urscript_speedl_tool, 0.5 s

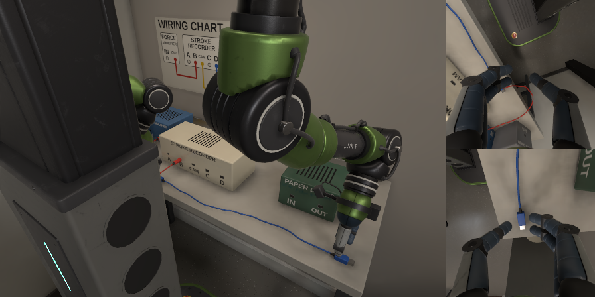R 258 506 411, 0 100 0, 58 0 81, 28, tips 0 -23 145, 12 22 147, -12 23 146. L -237 453 609, 0 100 0, -89 0 -45, 28, tips 0 23 146, 12 -22 146, -12 -22 147. Base. Camera 561, -1 52 86, 100 2 0

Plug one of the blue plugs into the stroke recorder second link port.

speedl(in_tool([-0.001, 0.001, 0.050, 0.00, 0.00, -0.02]), a=5) # right
rq_move(198) # right
set_thumb([0.000, 0.000, 0.000]) # right
set_index([0.000, 0.000, 0.000]) # right
set_middle([0.000, 0.000, 0.000]) # right
speedl(in_tool([0.000, -0.001, 0.000, 0.00, 0.00, 0.00]), a=5) # left
rq_move(199) # left
set_thumb([0.000, 0.000, 0.000]) # left
set_index([0.000, 0.000, 0.000]) # left
set_middle([0.000, 0.000, 0.000]) # left
set_base([0.000, 0.000, 0.000])
